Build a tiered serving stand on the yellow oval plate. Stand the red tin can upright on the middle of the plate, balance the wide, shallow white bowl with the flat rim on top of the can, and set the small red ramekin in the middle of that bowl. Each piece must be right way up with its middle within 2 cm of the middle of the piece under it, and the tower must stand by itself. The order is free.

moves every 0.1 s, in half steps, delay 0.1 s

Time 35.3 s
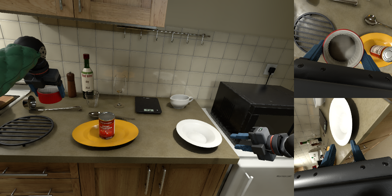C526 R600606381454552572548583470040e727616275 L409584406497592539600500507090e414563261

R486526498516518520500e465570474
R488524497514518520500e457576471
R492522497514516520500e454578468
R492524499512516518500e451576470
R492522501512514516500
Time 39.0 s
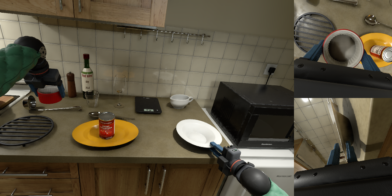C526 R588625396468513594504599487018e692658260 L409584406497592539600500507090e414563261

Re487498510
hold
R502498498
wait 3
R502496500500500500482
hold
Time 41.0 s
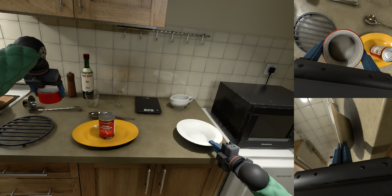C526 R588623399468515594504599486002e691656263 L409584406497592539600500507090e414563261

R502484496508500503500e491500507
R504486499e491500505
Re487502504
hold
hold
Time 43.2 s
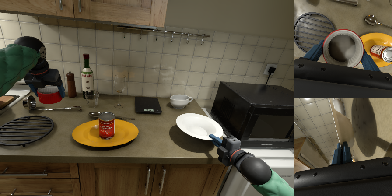C526 R586613399467513594504599488003e691653267 L409584406497592539600500507090e414563261

R480464498506498503500e482484528
R478462497506498503500e475490525
R474464497504496502500e471492525
R468462496e464492528
R462460495506496501500e460492527
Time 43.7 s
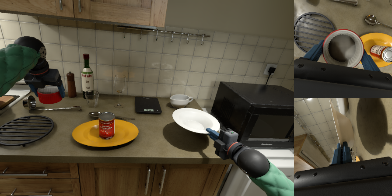C526 R579605399465513593503599488003e688649273 L409584406497592539600500507090e414563261

R458460495e456492527
R456462495506496503500e454490529
R448462496e450492530
R446468497504496502500e446492530
R440470495504494502500e440494527
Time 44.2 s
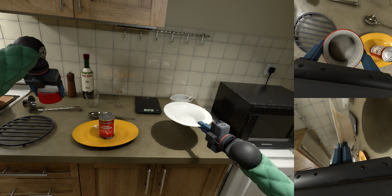C526 R567597398462512592504599489003e680646280 L409584406497592539600500507090e414563261

R438476492
R433474492506496503500
R428476493506494501500e436488526
R428480495504494500500
R424482495504494502500
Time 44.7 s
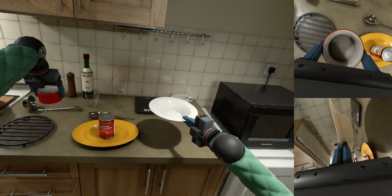C526 R549592397458511590504599489003e666645286 L409584406497592539600500507090e414563261

R424482495e429490519
R424480493506496503500e431484522
R426484493506494503500e434488516
R430486493504494502500e432490512
R430488493504496502500
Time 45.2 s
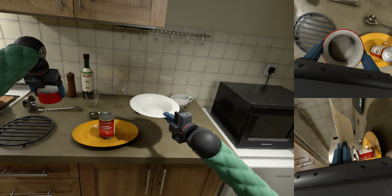C526 R527589397454511588504599490003e650642291 L409584406497592539600500507090e414563261

R431492491504496500500
R433496490504494500500e438488509
R438494492e444486509
R442494493503496504500e443488505
R442498493504496502500
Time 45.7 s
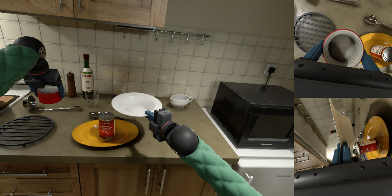C526 R508588395451511586506599490003e635639293 L409584406497592539600500507090e414562260

R448498494506496503500
R453498492
R457498493504498502500e455486505
R460496495504496502500e461482509
R464494496e459486505
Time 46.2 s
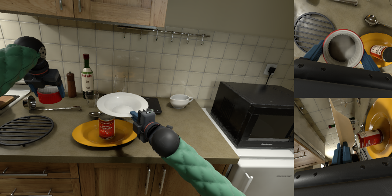C526 R493590394448510585505599491003e624638293 L409584406497592539600500507090e414562260

R466494494504498502500e458490501
R470494496e460490499
R474496497504498502500e464492498
R476496497e464492498
R476494497504498502500e466490500
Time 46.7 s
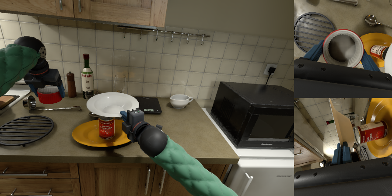C526 R484590394446510584506599491003e617635293 L409584406497592539600500507090e414562260

R474492495e466490500
R478494495504498502500e466492498
R489494495e474494497
Re482496498
hold
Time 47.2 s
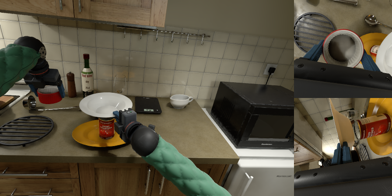C526 R477591393445510583506599491003e612633293 L409584406497592539600500507090e414562260

hold
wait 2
R502494498
R502498498
R502500496
R502502496
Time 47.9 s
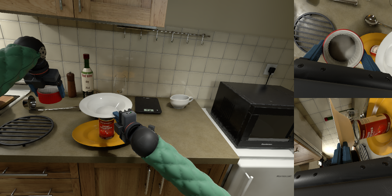C526 R477592393445510583506599492003e612634293 L409584406497592539600500507090e414562260

R502502496
R504502499
R504500499
R504502497
R504500497
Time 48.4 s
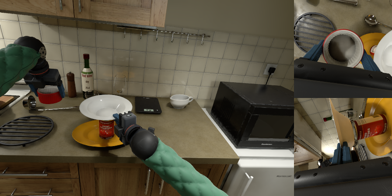C526 R477594393445510583506599491003e612635292 L409584406497592539600500507090e414562260

R502496496
R502494498
hold
R502494498
R502494496
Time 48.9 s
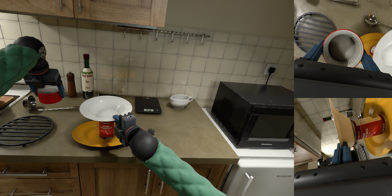C526 R477595393445510583506599491003e612636291 L409584406497592539600500507090e414562260

R502494496
R504494497
R502496496
hold
R502496498
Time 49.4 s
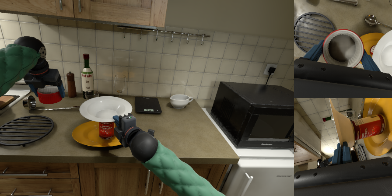C526 R477596393445510583506599492003e612637291 L409584406497592539600500507090e414562260

R504496499
R504496499
R502496498
R502498498
hold
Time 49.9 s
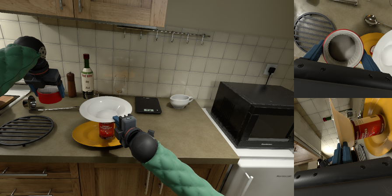C526 R477596393445510583505600492003e612637290 L409584406497592539600500507090e414562260

R502494498504500502500
R502494498502500502500
L502494496
hold
hold
hold
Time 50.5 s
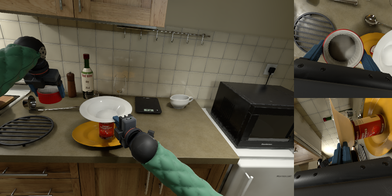C526 R477597393445509583505600492002e612638290 L409584406497592539600500507090e414562260

R502494498502500500514
R502496500498500498506
hold
hold
R500496498502500502523
hold
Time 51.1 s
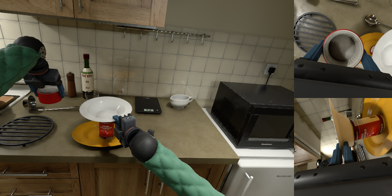C526 R477597393445511583506599491007e612637291 L409584406497592539600500507090e414562260

R502496496500500500500
hold
hold
hold
R509494491500500500540
R514494482500500500540
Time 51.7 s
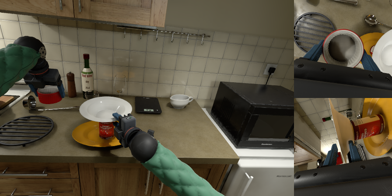C526 R477597393445510583506599491030e612637290 L409584406497592539600500507090e414562260

R519494476500500500540
R520492472500500500539 L504494497
R524492471e513508496
R526490465e519510496
R531492458500496502500e531512498
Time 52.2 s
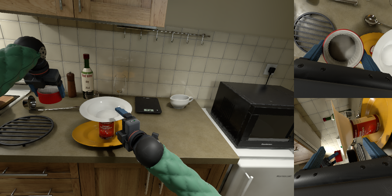C526 R482596387445511583506599491110e616641289 L409584406497592539600500507090e414562260

R536494454500490500500
R540490455502486500500
R542488455502484500500
R546490453500482500500e571496513
R548490456500482500500e575490515
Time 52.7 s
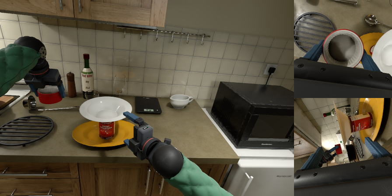C526 R491594376438510578506599492109e630644288 L409584406497592539600500507090e414562261

R549490460500484500500e571488513
R547490463500486500500e569486511
R542492467500486500500e563484510
R540492471500488500500e557484509
R535494478500490500500
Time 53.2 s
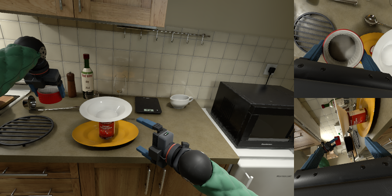C526 R503593365427511568508599493109e651642290 L409584406497592539600500507090e414562261

R530496484500490500500
R528498487500492500500
R524496487500494500500
R515496490
hold
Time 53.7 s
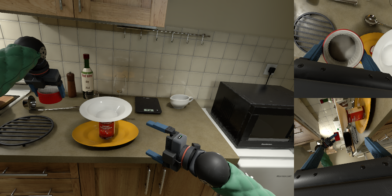C526 R511593361423511562508599493109e663640291 L409584406497592539600500507090e414563261

hold
hold
hold
L512492497
L522492499
L526490499
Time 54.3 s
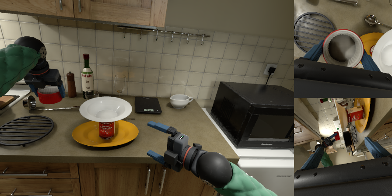C526 R511593361422511562508599493109e664640291 L410584406497592539600500507090e414563261

L528490499
R502496498 L530490500
L534492500
L538492501
L544494501
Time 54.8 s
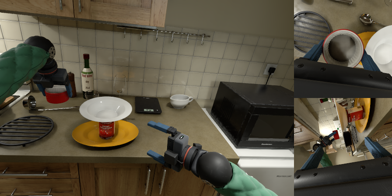C526 R511593361422511562508599493109e664640291 L417583407497592539600500507090e415563262

L550494504
L554494505
L560492505e525500529
L560490505
L560488501
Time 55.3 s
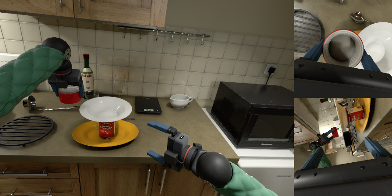C526 R511593361422511562508599493109e664640291 L430583409497592539600500507090e418564265

L564492500
L566494500
L568494502
L566496502
L564500500e527504529
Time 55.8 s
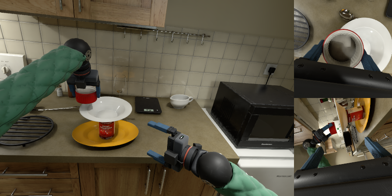C526 R512593361422511562508599493109e664640291 L447582410497592539600500507090e421565269

L559506499e525504527
L550510500
L544516501
L536520502
L528524503
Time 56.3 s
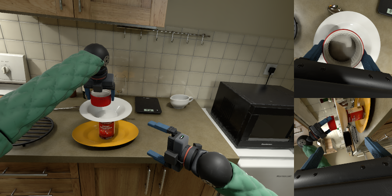C526 R512593361422511562508599493109e663640291 L461586411497592539600500507090e424566272

L522526501
L516524500
L510520499
L504516497
L503514494
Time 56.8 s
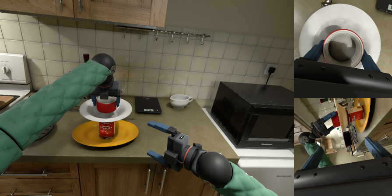C526 R511593361422511562508599493109e663640291 L466593412497592539600500507090e426570273

L502506496
hold
hold
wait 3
L504494497
hold
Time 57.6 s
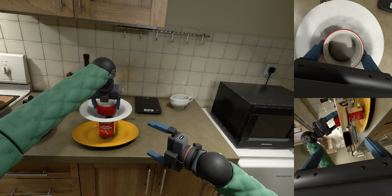C526 R512593361422511562508599493109e663640291 L466596412497592539600500507090e426571273

hold
hold
L502498498
L502500496
L502504496
L502504496
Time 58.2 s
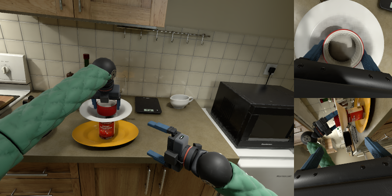C526 R511593361422511562508599493109e663640291 L466597412497592539600500507090e426571273

L502504498
L502502498
L504504499
L502504498
L502502498
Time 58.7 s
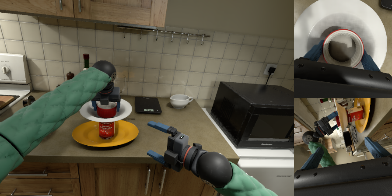C526 R511593361422511562508599493109e663640291 L466599412497592539600500507090e426573272

L502498496
hold
L502496496
L502496496
L502496496
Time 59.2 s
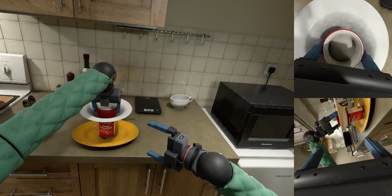C526 R511593361422511562508599493109e663640291 L466600412497592539600500507090e426573272

L502496496
hold
L502496498
L502496498
L502496496
L502496496e511498511
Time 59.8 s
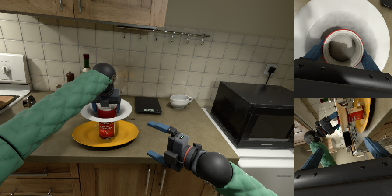C526 R511593361422511562508599493109e663640291 L466601412497592539600500507090e426573272

hold
hold
L502496496
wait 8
L502496498500500500514
L502496498500500500508
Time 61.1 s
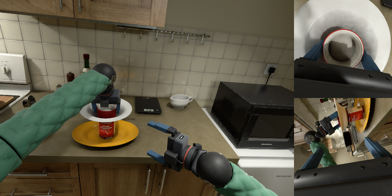C526 R511593361422511562508599493109e663640291 L466601411497592539600500507090e425573272

hold
hold
hold
hold
hold
hold
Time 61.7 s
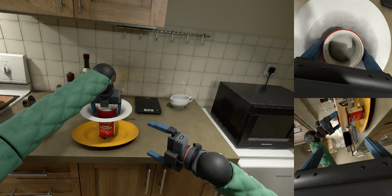C526 R512593361422511562508599493109e663640291 L466601411497592539600500507098e425573272

L500494496
L500490498
L502484498
L504480499
L502478498
L502476496
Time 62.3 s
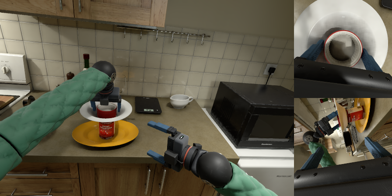C526 R511593361422511562508599493109e663640291 L466599411497592539600500507098e425572272

L502474496500500500513
L502472496
L502468498
L502464498
L500458496
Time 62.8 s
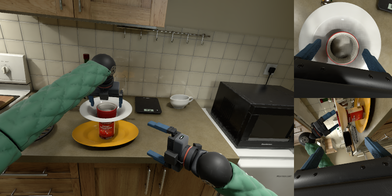C526 R511593361422511562508599493109e663640291 L466592411497592539600500507110e426570273

L499454494
L495448491
L493444489
L488442484e502478502
L477448475
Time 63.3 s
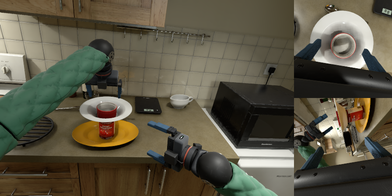C526 R511593361422511562508599493109e663640291 L464580410497592539600500507110e425565273

L466452466
L460462461
L455470458
L453478456
L455482454
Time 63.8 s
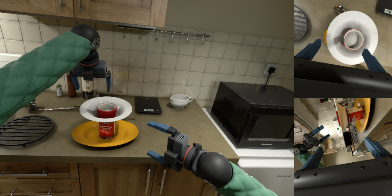C526 R511593361422511562508599493109e663640291 L454570400497592539600500507110e418561266

L455488454
L457492456e476500467
L457492460
L458492463
L464494463
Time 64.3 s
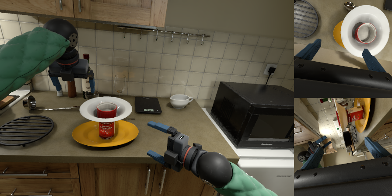C526 R511593361422511562508599493109e663640291 L441568389497592539600500507110e410560254

L468494466
L473492471
L479494475
L479496477
L480496479
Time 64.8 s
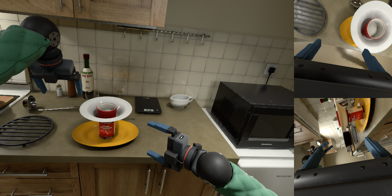C526 R511593361422511562508599493109e664640291 L433568382497592539600500507110e404560246

L482496482
L488498484
L497498490
hold
hold
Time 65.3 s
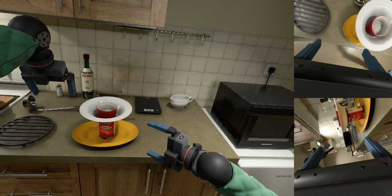C526 R511593361422511562508599493109e664640291 L429568378497592539600500507110e402561241

hold
hold
hold
hold
hold
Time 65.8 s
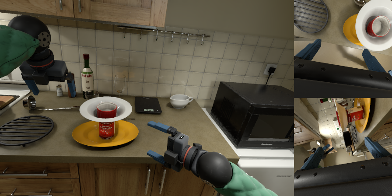C526 R511593361422511562508599493109e664640291 L429568378497592539600500507110e402561241

hold
hold
hold
hold
hold
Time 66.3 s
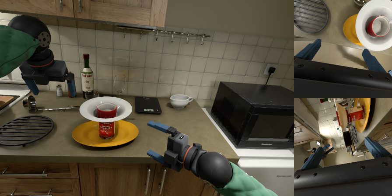C526 R511593361422511562508599493109e664640291 L429568378497592539600500507110e402561241

done
